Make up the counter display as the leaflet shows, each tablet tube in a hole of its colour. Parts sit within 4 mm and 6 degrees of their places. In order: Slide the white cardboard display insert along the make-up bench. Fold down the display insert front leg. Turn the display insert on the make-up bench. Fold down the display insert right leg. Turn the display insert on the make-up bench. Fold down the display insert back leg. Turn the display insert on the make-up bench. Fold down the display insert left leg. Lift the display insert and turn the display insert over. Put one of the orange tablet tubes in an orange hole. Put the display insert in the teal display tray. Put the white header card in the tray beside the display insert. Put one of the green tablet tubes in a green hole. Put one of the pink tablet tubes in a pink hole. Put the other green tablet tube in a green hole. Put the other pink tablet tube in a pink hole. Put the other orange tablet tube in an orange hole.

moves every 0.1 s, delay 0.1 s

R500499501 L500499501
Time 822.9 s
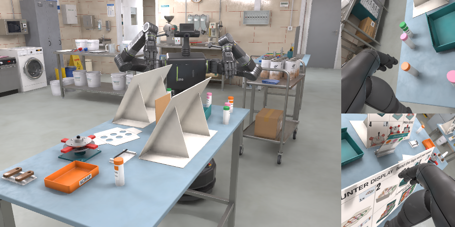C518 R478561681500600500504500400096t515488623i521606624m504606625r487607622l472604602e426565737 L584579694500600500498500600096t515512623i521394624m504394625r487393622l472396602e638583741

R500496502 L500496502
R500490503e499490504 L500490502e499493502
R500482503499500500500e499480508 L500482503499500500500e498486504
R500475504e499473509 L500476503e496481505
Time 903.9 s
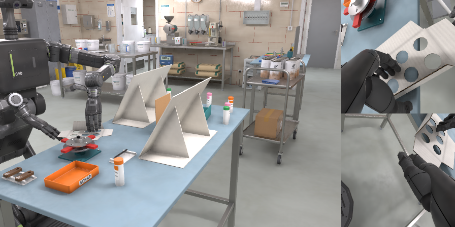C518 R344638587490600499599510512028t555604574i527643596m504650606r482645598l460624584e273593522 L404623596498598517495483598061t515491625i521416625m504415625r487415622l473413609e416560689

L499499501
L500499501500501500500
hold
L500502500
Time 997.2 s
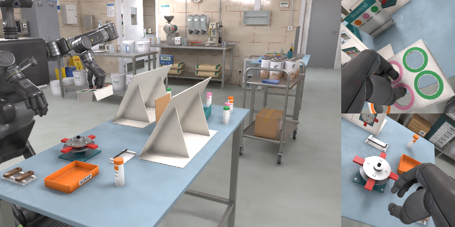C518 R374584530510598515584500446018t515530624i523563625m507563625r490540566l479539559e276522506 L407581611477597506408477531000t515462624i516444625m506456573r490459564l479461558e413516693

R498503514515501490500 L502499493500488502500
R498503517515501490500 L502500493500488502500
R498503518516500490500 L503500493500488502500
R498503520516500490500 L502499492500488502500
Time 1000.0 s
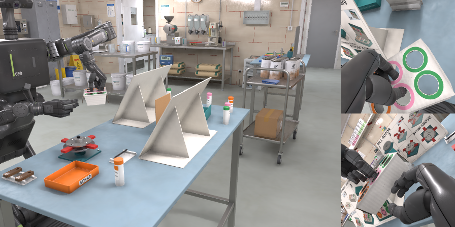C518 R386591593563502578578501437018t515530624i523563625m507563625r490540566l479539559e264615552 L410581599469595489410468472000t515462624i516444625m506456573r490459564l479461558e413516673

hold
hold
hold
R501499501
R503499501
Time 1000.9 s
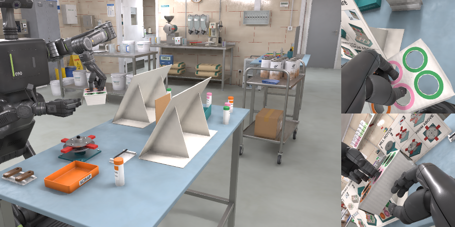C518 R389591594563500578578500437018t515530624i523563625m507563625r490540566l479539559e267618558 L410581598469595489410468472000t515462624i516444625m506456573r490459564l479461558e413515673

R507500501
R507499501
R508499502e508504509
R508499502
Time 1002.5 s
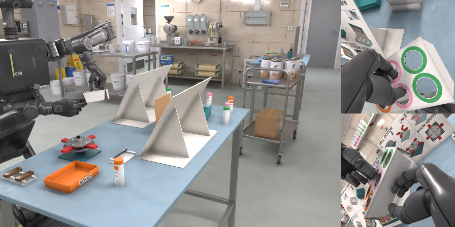C518 R395591595563500578578500437018t515530624i524563625m507563625r490540566l479539559e273621565 L410581598469595489410468472000t515462624i516444625m506456573r490459564l479461558e413515673

R496499499
R494499498e494501505
R493499498
R491499499i500499499
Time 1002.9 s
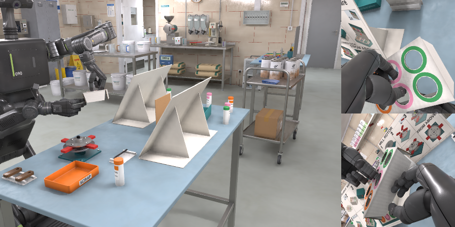C518 R394591595563500578578500437018t515530624i524564626m507563625r490540566l479539559e272621566 L410581598469595489410468472000t515462624i516444625m506456573r490459564l479461558e413515673

R490499498e489500504
R488500497
R486500497
R484500496
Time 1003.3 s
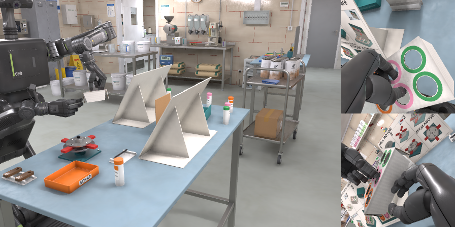C518 R390591594563500578578500437018t515530624i524563625m507563625r490540566l479539559e268621568 L410581599469595489410468472000t515462624i516444625m506456573r490459564l479461558e413515673

R484499496
R489499497
hold
hold
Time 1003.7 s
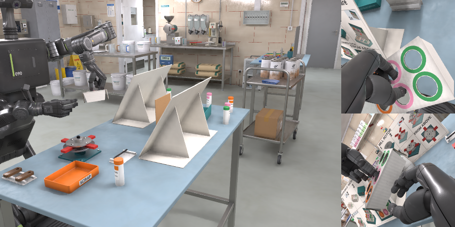C518 R385591593563500578578500437018t515530624i524563625m507563625r490540566l479539559e262620566 L410581598469595489410468472000t515462624i516444625m506456573r490459564l479461558e413515673

hold
hold
R494497492497500502500t500496500i500504500m500504500
R488494483494500505500t500491500i500510500m500509500
R482491471491500508500t500486500i500515500m500515500
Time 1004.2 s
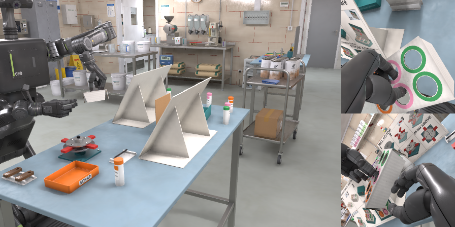C518 R384591592563502578578500437019t515530624i524564625m507564625r490540566l479539559e261619564 L410581599469595489410468472000t515462624i516444625m506456573r490459564l479461558e413515673

R479489463488500510500t500487500
R480488460486500511500i500507500
R484489461485500511500
R490490462485500511500
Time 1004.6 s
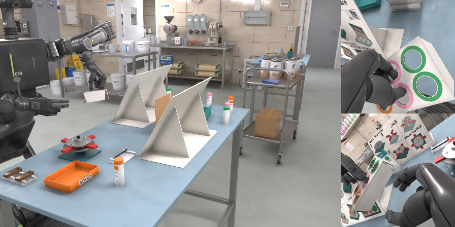C518 R376588579561522576578501437047t515516624i524578625m507578625r490540566l479539559e256612550 L410581598469595489410468472000t515462624i516444625m506456573r490459564l479461558e413515673

R495492462486500511500
R500493462486500512500
R505495463486499512500
R510495464485499511500
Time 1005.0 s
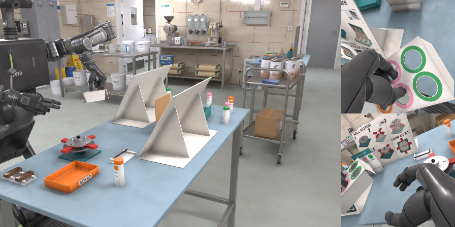C518 R374586563556545569577501437049t515514624i524579625m507579625r490540566l479539559e257599532 L410581598469595489410468472000t515462624i516444625m506456573r490459564l479461558e413515673

R513495464485499511500
R516495464485500511500
R518495465485500511500
R520495466485500511500
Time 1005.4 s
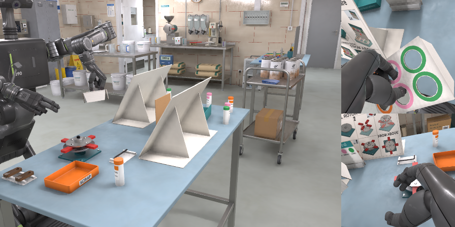C518 R378585548546567559578500438049t515514624i524579625m507579625r490540566l479539559e266589520 L410581598469595490410468472000t515462624i516444625m506456573r490459564l479461558e413515673

R522495466486500511500
R523496467486500511500
R524497467485500511500
R525498468485500511500
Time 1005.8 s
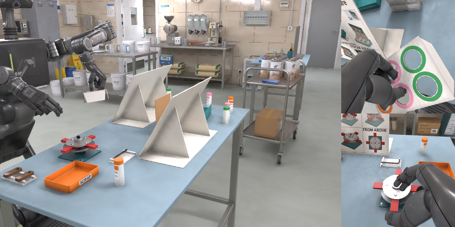C518 R386585533534583544578501438049t515514624i524579625m507579625r490540566l479539559e280582514 L410581598469595490410468472000t515462624i516444625m506456573r490459564l479461558e413515673

R525498468485500511500e540486499
R527499468486500510500
R530500466488500509500
R533502466489500508500
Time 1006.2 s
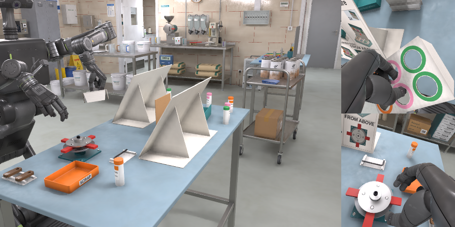C518 R396585519520594527579501438049t515514624i524579625m507579625r490540566l479539559e295576513 L410581598469595490410468472000t515462624i516444625m506456573r490459564l479461558e413515673

R536504468490500507500
R538507469490500506500
R539509470490501506500
R540509472491501505500
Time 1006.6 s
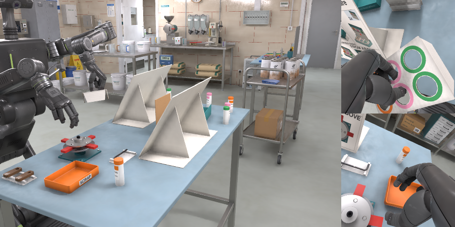C518 R410588505509599514579502438049t515514624i524579625m507579625r490540566l479539559e311569516 L410581598469595490410468472000t515462624i516444625m506456573r490459564l479461558e413515673

R540509475491500505500
R534508480492500504500
R525506487494500503500
R513503493
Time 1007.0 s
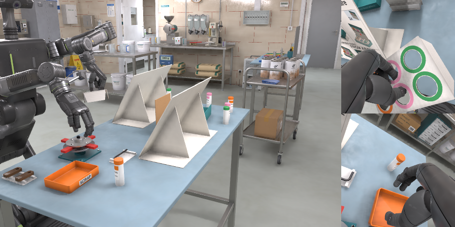C518 R425592494501600503579502438049t515514624i524579625m507579625r490540566l479539559e329560524 L411581598469595490410468472000t515462624i516444625m506456573r490459564l479461558e413515673

hold
hold
R499500501499500499500
hold
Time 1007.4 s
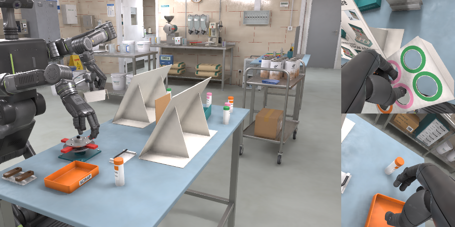C518 R429593492499600501579501438049t515514624i524579625m507579625r490540566l479539559e333557527 L410581598469595489410468472000t515462624i516444625m506456573r490459564l479461558e413515673

hold
B502497502
B509489507
B519478515
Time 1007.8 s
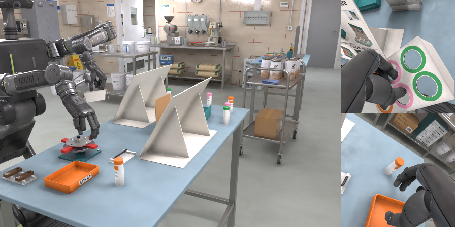C518 R429593492500600500579500438049t515514624i524579625m507579625r490540566l479539559e333557526 L411581598469595489410468472000t515462624i516444625m506456573r490459564l479461558e413515672

B527467522
B533459527
B536456529
B537456529
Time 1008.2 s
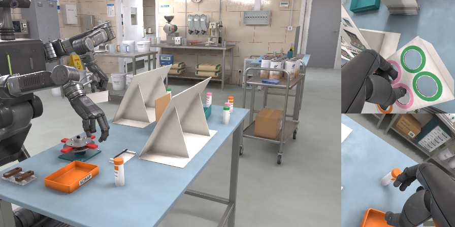C518 R440593483500600500582500443049t515514624i524579625m507579625r490540566l479539559e342557512 L415581588470595487412468466000t515462624i516444625m506456573r490459564l479461558e413515662

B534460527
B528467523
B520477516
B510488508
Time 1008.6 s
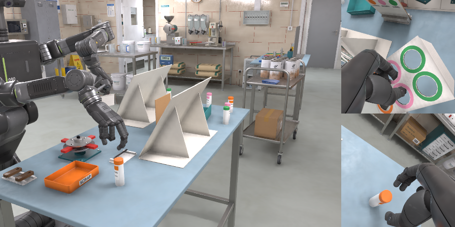C518 R456593471500600500587501450049t515514624i524579625m507579625r490540566l479539559e356557492 L423582573471595486415468459000t515462624i516444625m506456573r490459564l479461558e415515649

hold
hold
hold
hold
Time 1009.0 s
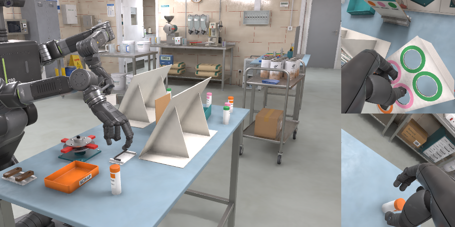C518 R459592470500600500587500452049t515514624i524579625m507579625r490540566l479539559e358558489 L423581573472595485415468458000t515462624i516444625m506456573r490459564l479461558e415515647

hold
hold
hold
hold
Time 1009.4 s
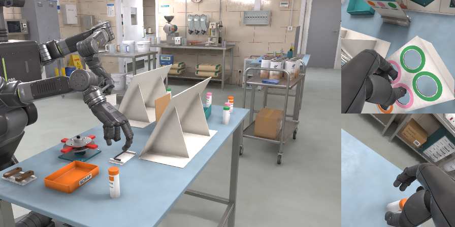C518 R459593470500600500587500451049t515514624i524579625m507579625r490540566l479539559e358557489 L424582572471595485415468458000t515462624i516444625m506456573r490459564l479461558e415515646

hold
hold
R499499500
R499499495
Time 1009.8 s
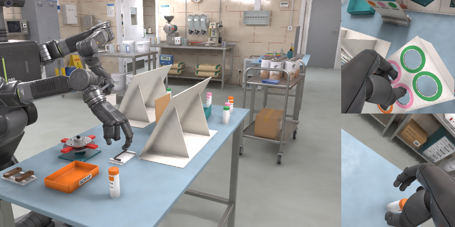C518 R459593470500600500587500451049t515514624i524579625m507579625r490540566l479539559e358557489 L424581572471595485415468458000t515462624i516444625m506456573r490459564l479461558e415515646

R498499489500501500500
R497499482
R497500477500502500500
R497502474500503499500
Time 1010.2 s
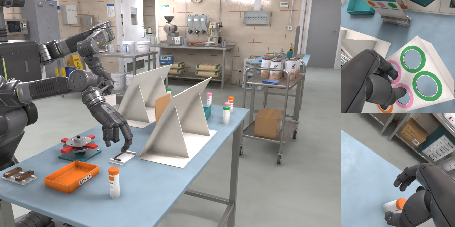C518 R458593466499600500587501451049t515514624i524579625m507579625r490540566l479539559e359556489 L424581572471595485415468458000t515462624i516444625m506456573r490459564l479461558e415515646

R497505475500503499500
R497511478500504500500
R498515484500504500500
R499515492
